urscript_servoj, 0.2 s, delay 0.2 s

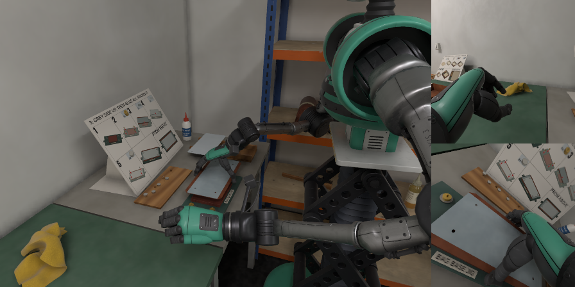R joints 14 10 -48 102 -15 -79 52, 427 0 40, 3 -3 -100, 100 -4 3, 96, tips 16 -22 117, 23 116 117, 4 114 126, -15 115 119, -29 113 96. L joints -37 63 -7 117 -70 -43 162, 428 357 132, 79 -24 -57, -59 -56 -59, 14, tips 15 -27 124, 15 -67 126, 7 -44 74, -10 -40 66, -21 -39 60. Torso joints 347. Base. Camera 178 829 579, 26 -87 -43, -96 -28 -1
servoj([0.2524, 0.1816, -0.8430, 1.7851, -0.2634, -1.3866, 0.9075]) # right
rq_move(0) # right
set_thumb([0.016, -0.022, 0.117]) # right
set_index([0.023, 0.116, 0.117]) # right
set_middle([0.004, 0.114, 0.126]) # right
set_ring([-0.015, 0.115, 0.119]) # right
set_little([-0.029, 0.113, 0.096]) # right
servoj([-0.6440, 1.1072, -0.1166, 2.0337, -1.2157, -0.7536, 2.8269]) # left
rq_move(219) # left
set_thumb([0.015, -0.027, 0.124]) # left
set_index([0.015, -0.067, 0.126]) # left
set_middle([0.007, -0.044, 0.074]) # left
set_ring([-0.010, -0.040, 0.066]) # left
set_little([-0.021, -0.039, 0.060]) # left
set_torso([0.347])
set_base([0.000, 0.000, 0.0000])

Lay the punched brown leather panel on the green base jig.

servoj([0.2964, 0.1813, -0.8871, 1.7587, -0.2426, -1.3978, 0.9497]) # right
set_thumb([0.015, -0.021, 0.118]) # right
set_index([0.023, 0.114, 0.119]) # right
set_middle([0.004, 0.110, 0.126]) # right
set_ring([-0.015, 0.114, 0.120]) # right
servoj([-0.6456, 1.1082, -0.1151, 2.0345, -1.2153, -0.7538, 2.8272]) # left
rq_move(218) # left
set_middle([0.006, -0.044, 0.075]) # left
set_ring([-0.010, -0.040, 0.065]) # left
set_base([0.000, 0.000, 0.0001])
